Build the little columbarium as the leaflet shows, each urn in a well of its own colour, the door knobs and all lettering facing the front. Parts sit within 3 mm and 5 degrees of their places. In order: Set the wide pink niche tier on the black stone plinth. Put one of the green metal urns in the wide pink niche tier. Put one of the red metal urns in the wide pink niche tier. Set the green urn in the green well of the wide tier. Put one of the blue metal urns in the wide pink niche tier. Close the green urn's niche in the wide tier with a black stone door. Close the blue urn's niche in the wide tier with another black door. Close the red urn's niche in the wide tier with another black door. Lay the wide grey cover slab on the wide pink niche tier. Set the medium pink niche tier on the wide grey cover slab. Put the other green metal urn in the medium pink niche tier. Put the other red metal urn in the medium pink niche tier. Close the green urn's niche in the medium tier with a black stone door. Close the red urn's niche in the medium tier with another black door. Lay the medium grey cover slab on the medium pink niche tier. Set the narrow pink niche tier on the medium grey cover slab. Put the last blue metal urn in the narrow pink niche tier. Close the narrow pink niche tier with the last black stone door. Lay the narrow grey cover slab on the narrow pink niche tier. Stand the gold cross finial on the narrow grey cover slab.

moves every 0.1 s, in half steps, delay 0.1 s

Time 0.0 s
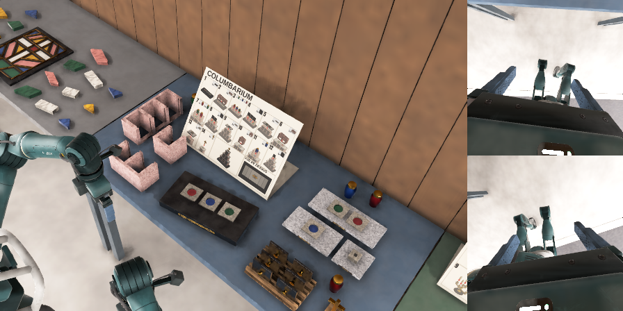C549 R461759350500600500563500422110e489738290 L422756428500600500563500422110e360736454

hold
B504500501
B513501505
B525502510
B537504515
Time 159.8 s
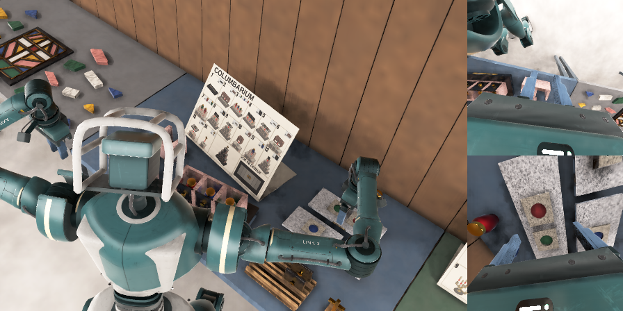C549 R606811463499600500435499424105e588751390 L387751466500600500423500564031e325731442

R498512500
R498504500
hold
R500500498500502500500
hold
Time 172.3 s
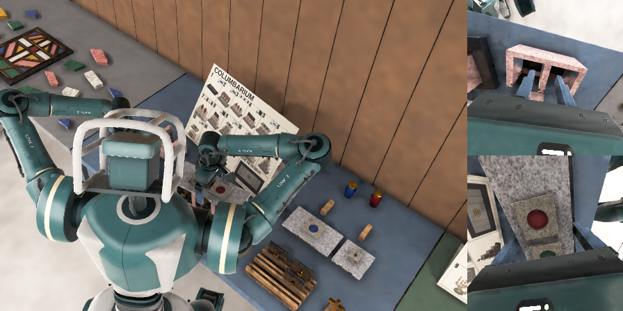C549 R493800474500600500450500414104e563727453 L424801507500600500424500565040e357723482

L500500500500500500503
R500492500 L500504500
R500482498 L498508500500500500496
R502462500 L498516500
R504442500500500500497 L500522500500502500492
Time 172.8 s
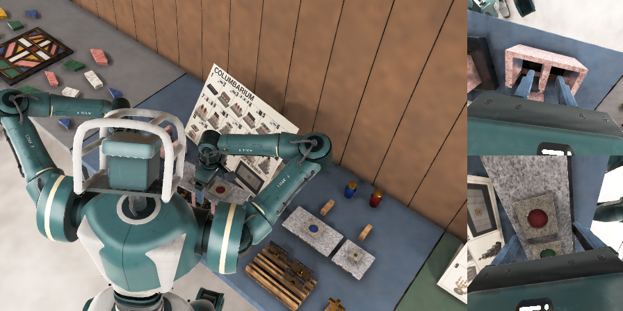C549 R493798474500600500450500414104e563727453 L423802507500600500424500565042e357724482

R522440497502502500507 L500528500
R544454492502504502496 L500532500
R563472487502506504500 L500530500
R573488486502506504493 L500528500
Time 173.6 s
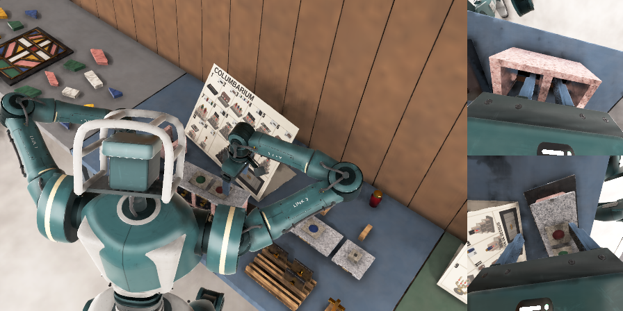C549 R514785470495600504444501417090e580729427 L423813507500600500424500565034e358729485

R579502488502506504500
R577502486504508504496
R579502486504508504500 L500500500
R583502488504508504496
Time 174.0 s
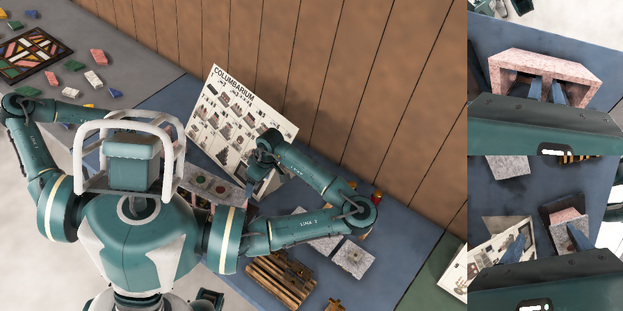C549 R531785467491599507440500420082e587740409 L423813507500600500424500565014e358729485

R578504498506508506500
R573506512509508511496
R569510528511506515500
R566514540515506517496
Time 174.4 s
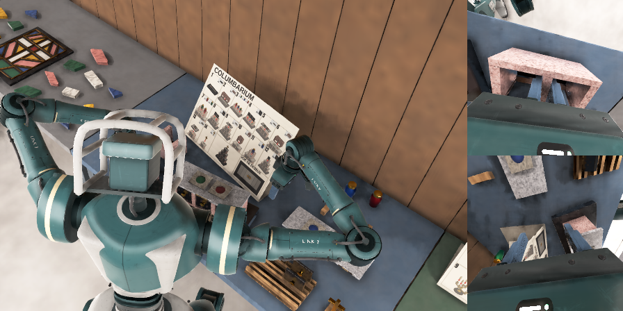C549 R549786467486598512435500424074e588748394 L423813507500600500424500565014e358729485

R562516547517508517500
R559516551519508517496
R557516551519508517500 L500500500500500500500
R561516553519508517496
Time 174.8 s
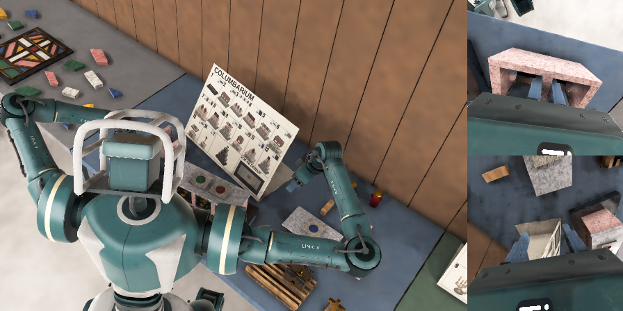C549 R563789476474593525431500427066e588751390 L423813507500600500424500565014e358729485

R561516553519508517500
R561514553519508517496
R557514553519508517500
R553516555519508517500e502486532
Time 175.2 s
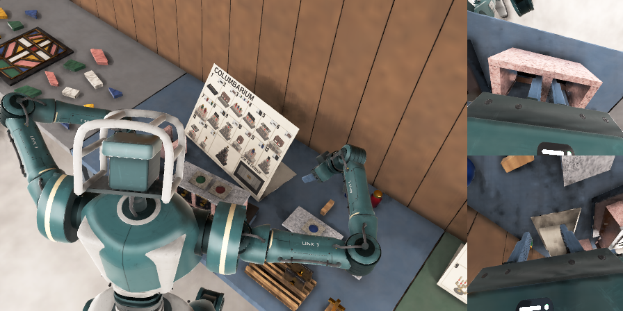C549 R576793488463584539427500432058e588751392 L423813507500600500424500565014e358729485

R541522562519508515500 Le498504502
R522530569517506513497e499486552
R498534570513504511500
R478534569510504509500
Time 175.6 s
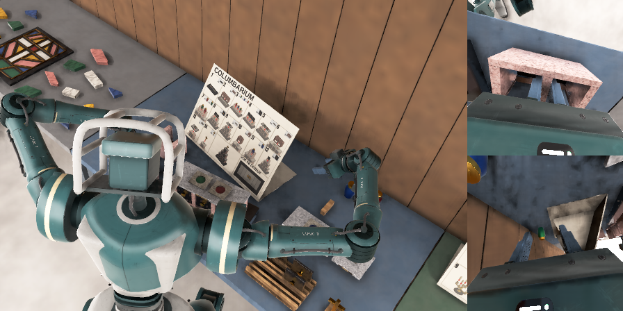C549 R585798501456574552424500435055e588748401 L423813507500600500424500565014e358729485

R464538566508504506500
R462536566508502506500
R464534568508502506500
R466534568508502504497e487512563
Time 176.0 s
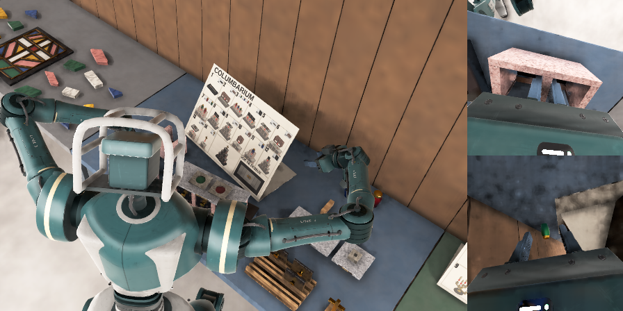C549 R579805516453567557422500437055e587749414 L423813507500600500424500565014e358729485

R468532564508502504507
R471528558508502504514
R478522545506502504500
R484514529504502502492
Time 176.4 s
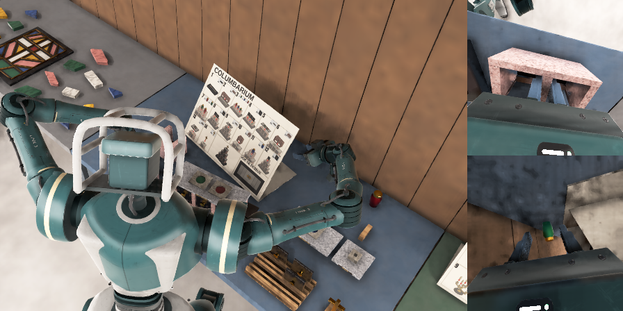C549 R572813530452562562422500438061e584753428 L423813507500600500424500565014e358729485

R491508516
hold
hold
hold
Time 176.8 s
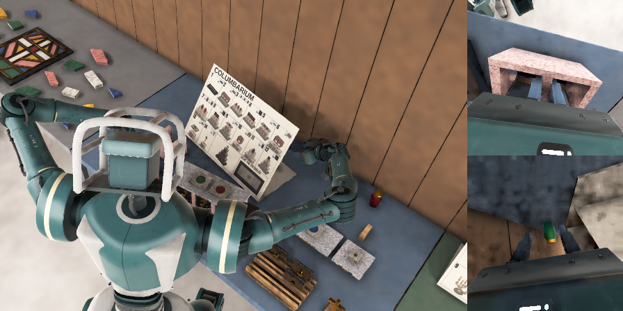C549 R570815535452561563421501439053e582755431 L423813507500600500424500565014e358729485

hold
L500490500
L500478498
L502454500
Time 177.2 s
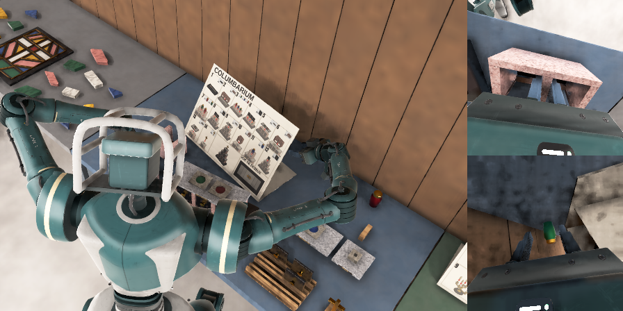C549 R570815535452561563421501439053e582755431 L423813507500600500424500565014e358729485

L502432500
L502416500
L500418498
L500420500
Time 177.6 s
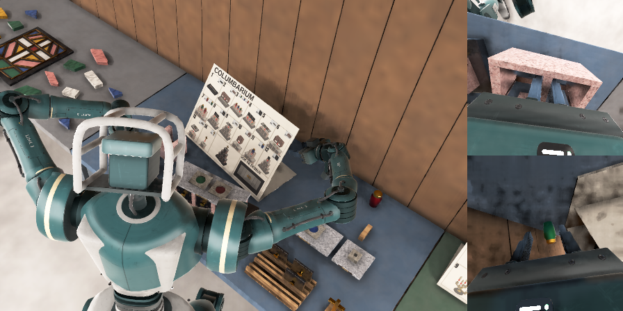C549 R570815535452561563421501439053e582755431 L423801507500600499424500565014e356725482

L502422502502502500500
L510428501502512500500
L516436497500522500500
L522452495500528500500e516480499
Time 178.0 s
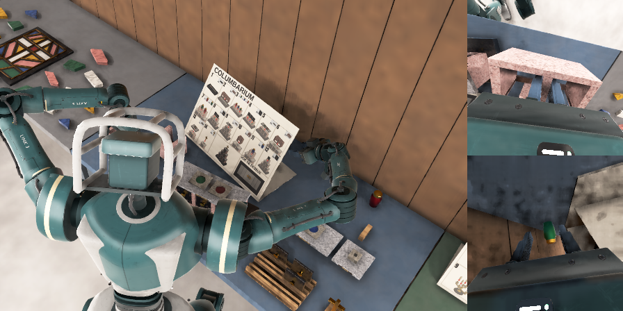C549 R570815535452561563421501439053e582755431 L424786507500600500427500568014e355720479

L526466493500532500500
L524476493500534500500
L522482495500534500500
L522486495500532498500
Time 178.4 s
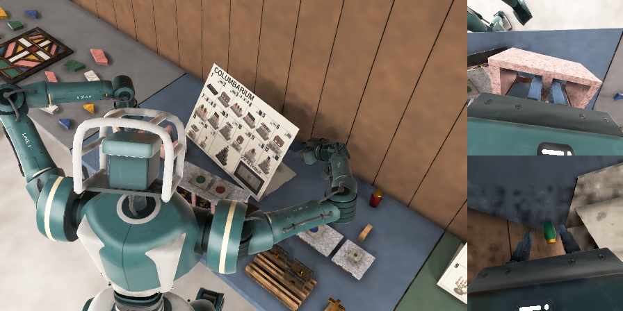C549 R570815535452561563421501439053e582755431 L429779506500600500446500584014e359717480

L526488495502532498500
L526490495502532500500e522492507
Re500494504 L524488493500532500500
L522488493500532500500
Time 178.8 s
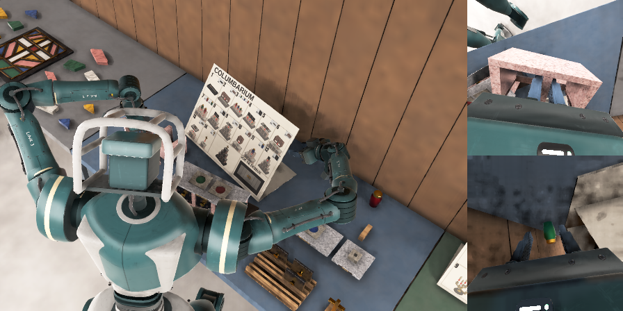C549 R570815535452561563421501439053e582755431 L434777505500600500468500595014e363717482

L522490493500534500500
L524490493500534500500
L525488491500532500500
L523488489500532500500
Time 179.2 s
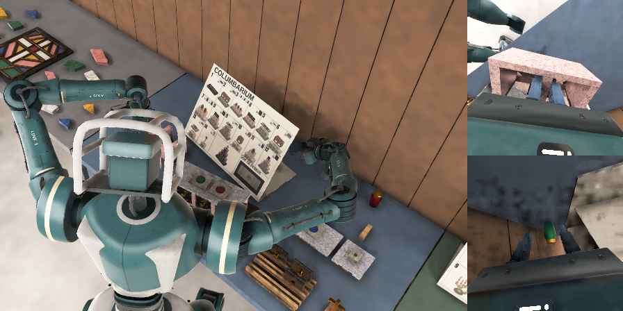C549 R570815535452561563421501439053e582754431 L439776504500600500494500600014e367717484

L525488489500532498500e518494507
L527490489500532498500
L529490488500534500500
L527490485500534500500
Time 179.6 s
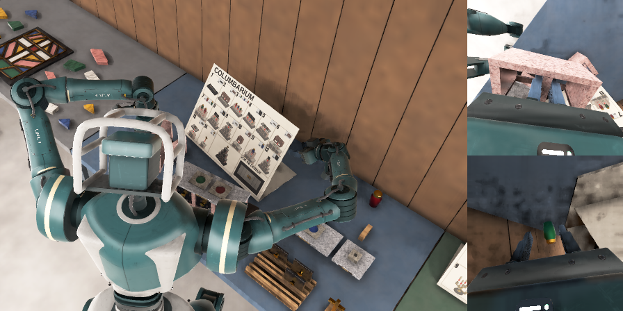C549 R570815535452561563421501439053e582754431 L445775502500600500518500598014e371716486

L529490486500532500500
L529492488502532500500
L529492488500534500500
L529492484500534500500e526496505
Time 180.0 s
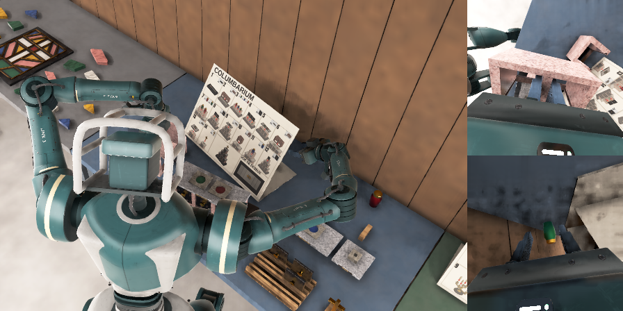C549 R570815535452561563421501439053e582754431 L451775499500600500543500590014e377717489

L529494482500532500500
L531494482500532498500
L531494482500532498500
L529494482500532500500
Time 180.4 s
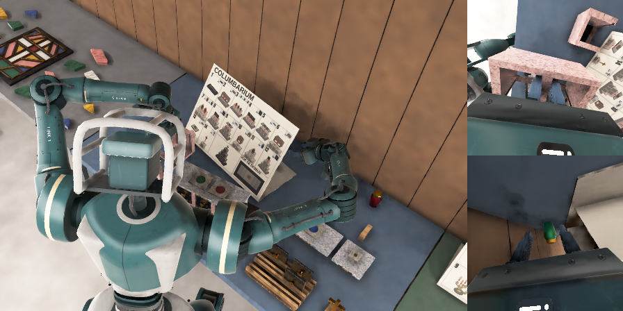C549 R570815535452561563421501439053e582754431 L458775496500600500565500576014e383717490

L531492484500534500500
L531492484500534500500e532498504
L531494484500532500500
L531494482500532500500
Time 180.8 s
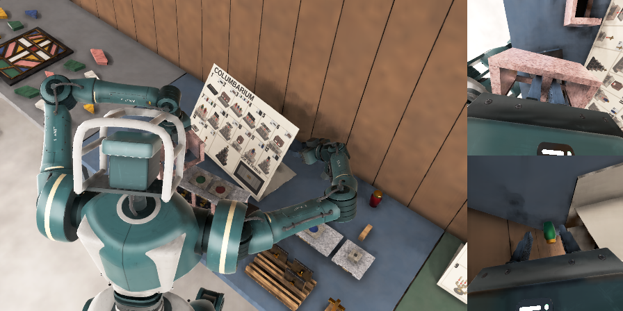C549 R570815535452561563421501439053e582754431 L464775492500600500582500557014e389718492

L531492484500532500500
L531492484500534500500
L531494484500532498500
L531494482500532498500
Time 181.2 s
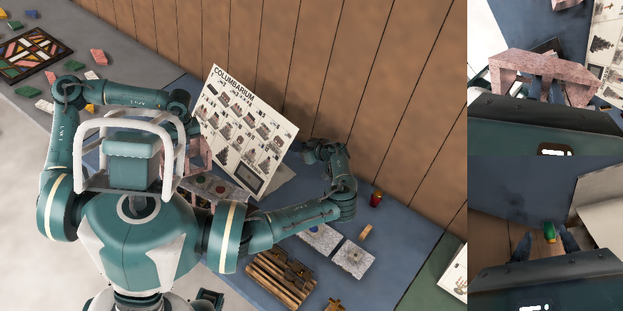C549 R570815535452561563421501439053e582754431 L471775488500600500594500534014e396719493

L529492482500532500500e532498498
L531492480500534500500
L531492480500534500500
L529494482500532500500
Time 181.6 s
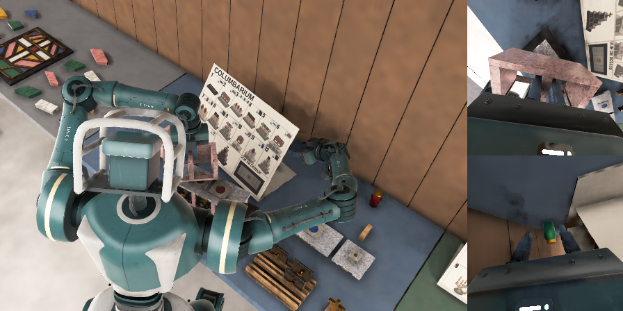C549 R570815535452561563421501439053e582754431 L478775485500600500600500509014e403719493

L529494484500532500500
L531494484500532498500
L531494484500532500500
L529494484500532500500
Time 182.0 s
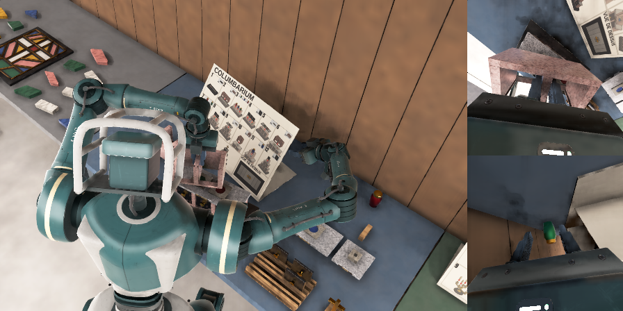C549 R570815535452561563421501439053e582754431 L485775481500600500599500484014e411721493

L529494482500532500500
L529494484500532500500e531500492
L527494483500530500500
L521492489500520498500
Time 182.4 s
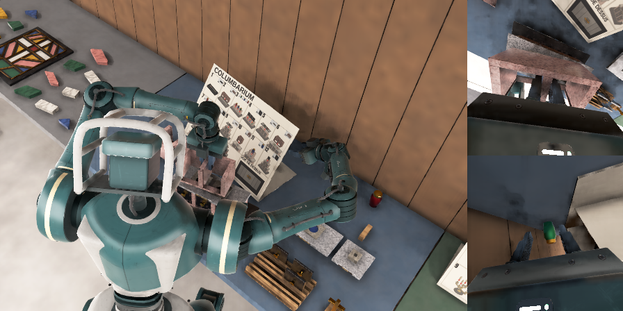C549 R570815535452561563421501439053e582754431 L492775477500600500591500459014e418722491

L512494495500512498500
L504496498
L500502498500502500500
L500508500
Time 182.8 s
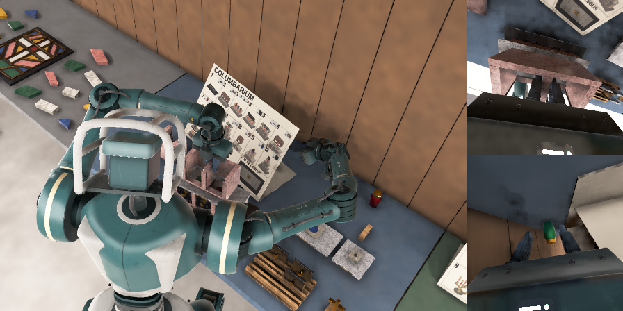C549 R570815535452561563421501439053e582754431 L495775476501600500587499450014e421723491

L500512500
L498510498
L498506496
hold
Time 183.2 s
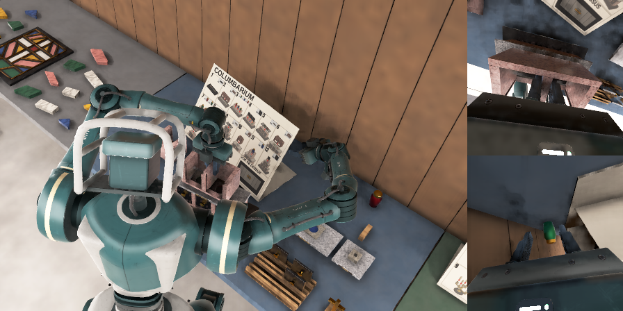C549 R570815535452561563421501439053e582754431 L495779476500600500586500449014e421725491

hold
hold
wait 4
L498494500
L496494502502500502500
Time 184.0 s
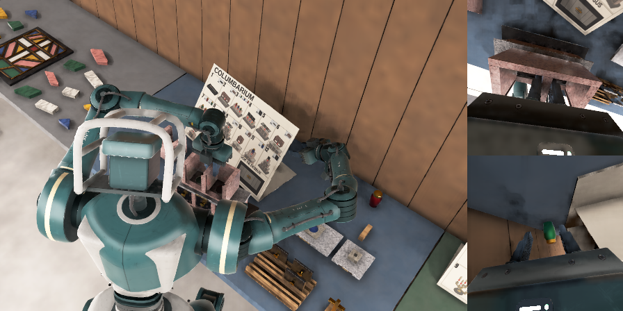C549 R570815535452561563421501439053e582754431 L495779475500600500586499450014e421725492

L496496504
hold
L500496500
L500496500
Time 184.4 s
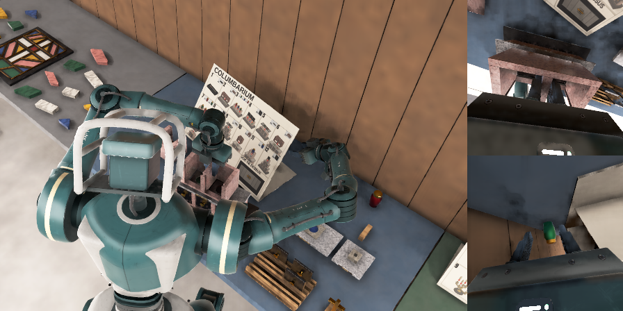C549 R570815535452561563421501439053e582754431 L494780476499600500586501450014e421725492

L500498500
hold
L498496498
L500496498
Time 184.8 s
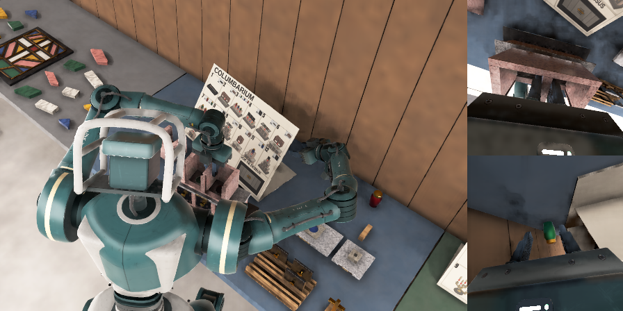C549 R570815535452561563421501439053e582754431 L494780476499600500586501450014e421725492

L500496500
L500496500
L500498500
hold
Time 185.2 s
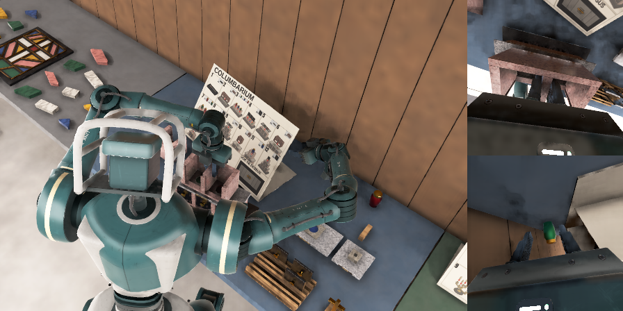C549 R570815535452561563421501439053e582754431 L494781476500600500586500449014e421726492

L500500500
L498498498
L498496498
L498496500
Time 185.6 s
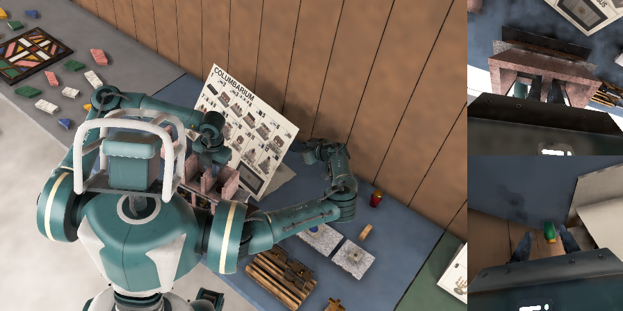C549 R570815535452561563421501439053e582754431 L494782476500600501586501449014e421726492

hold
L498498500
L500500500
hold
L500494500500500500500
hold
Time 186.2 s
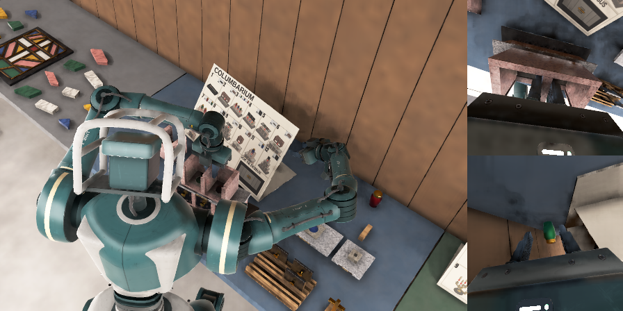C549 R570815535452561563421501439053e582754431 L494782476500600500586500450014e421726492

hold
hold
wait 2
L500500500500500500516
hold
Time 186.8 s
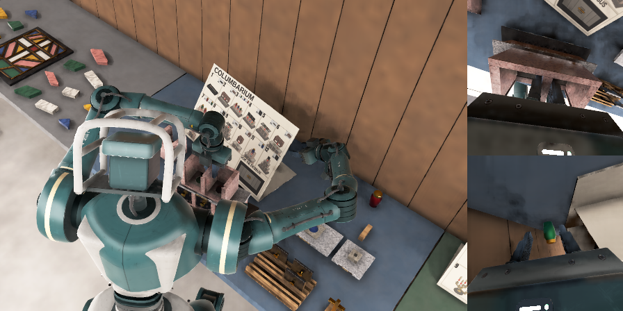C549 R570815535452561563421501439053e582754431 L494782476500600500586500449014e421726492

L498500500
hold
hold
R498500502 L500494500
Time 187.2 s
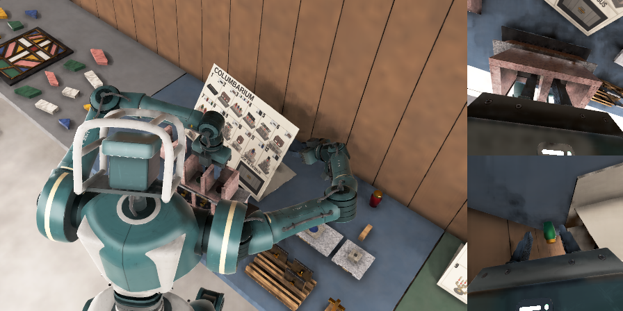C549 R570815535452561563421501439053e582754431 L494782476500600500586500449030e420726492

R498500504 L500484500
R494502508 L500468500
R489504511 L500450500502500500504
R487506513 L500440502
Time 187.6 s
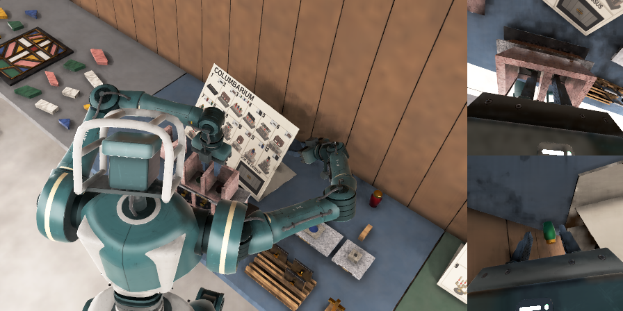C549 R569815536451561563421501438053e582754432 L494777476500600500586500449030e420725492

R489506515 L496440506500502502506
R487506517 L485450519
R485508515 L470464536500504500507
R485508515 L459480548
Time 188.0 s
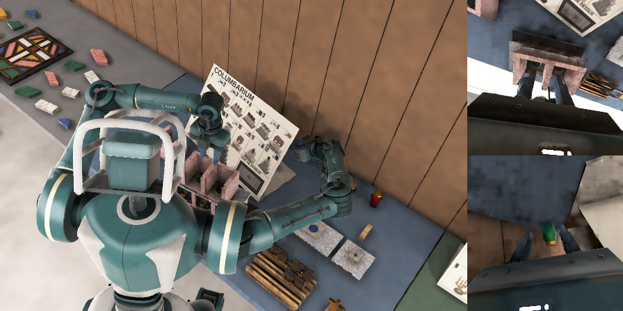C549 R566817539451561563421501439053e580755436 L492765479499600501586501448040e419720490

R485504517500500502504 L459494550500504500506
R487504517 L459500554500504500500
R487504515500500500497 L457500556500504500506
R487504515 L457500554500506500500
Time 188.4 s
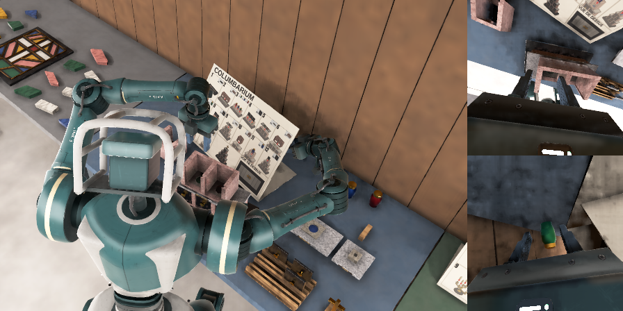C549 R563818543451560563421500438055e578757439 L483763491500600501584500446054e409721493

R487504515 L457500552500506502507
R485504517 L457502554500504502500e464504504
R487504517 L459502556500504500506
R487504517 L461502554500504500500
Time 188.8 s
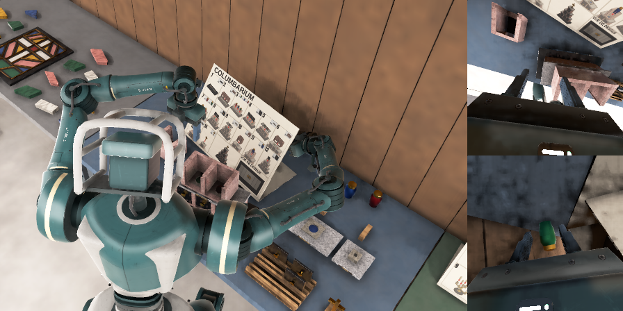C549 R560819546451560563421500438054e576757442 L473764502500600500582501443067e401723494

R485504517 L459504552500504500508
R485502517 L461510552500504500500
R487502517 L463520552500504500509
R485502517 L469530550500506500500
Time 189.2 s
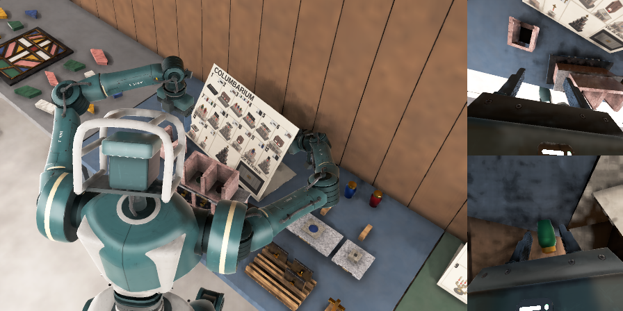C549 R557819550451560563421500438054e573758446 L464765514500600500580500440081e394725495

R485502517 L473536547502506500508
R487500515 L475538547502506500500
R489500515 L473538551500504500508
R491500514 L475538549500504500500
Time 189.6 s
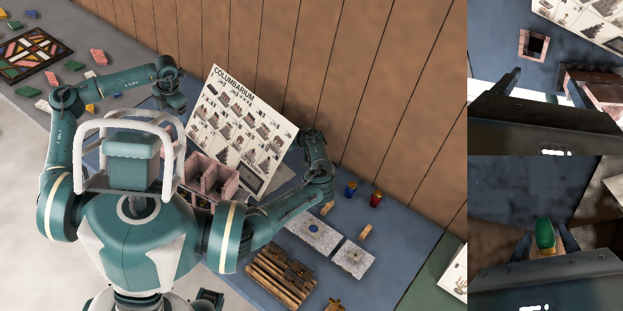C549 R554820554451560563421500439054e571759449 L458773525500600500577500436098e390731496

R493502510 L478536543500506500500
R498500504 L482526535
L489516521
L493508512
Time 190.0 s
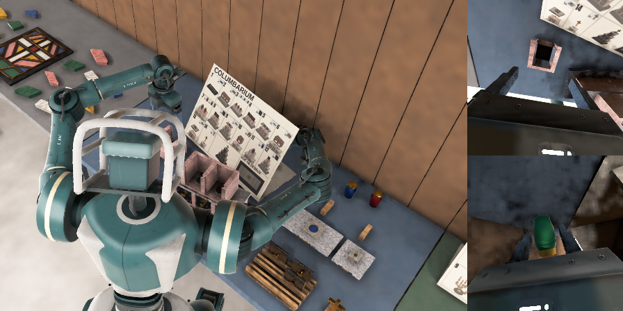C549 R553820556451560563421500438054e569760451 L454780533500600500575500434101e388735497

L498502504502500500505
hold
hold
hold
